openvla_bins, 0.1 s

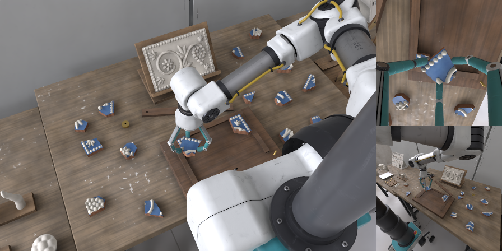R 2 62 1045, 0 54 84, 8 84 -54, 54, tips 0 -32 199, 29 17 199, -29 17 199. Base. Camera 997, 0 -55 -84

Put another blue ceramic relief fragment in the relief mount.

136 125 129 128 121 117 57 128 128 128 128 128 128 128 128 128 128 128 128
